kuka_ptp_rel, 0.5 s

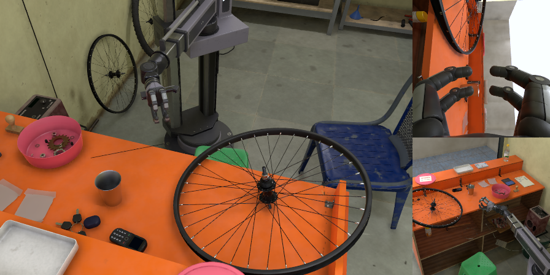R joints 50 48 77 88 -36 -89, 682 -515 123, 97 -23 -2, 2 0 100, 25, tips 19 -20 131, 18 21 131, -18 21 131, -18 -21 130. Torso joints 677. Camera 1584 -861 957, -62 36 -70, 49 87 1

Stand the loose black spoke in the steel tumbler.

PTP_REL {A1 -0.01, A2 0.0, A3 0.0, A4 0.11, A5 0.01, A6 -0.09}
GRIP(25.6)
SET_torso({t1 -50.4})
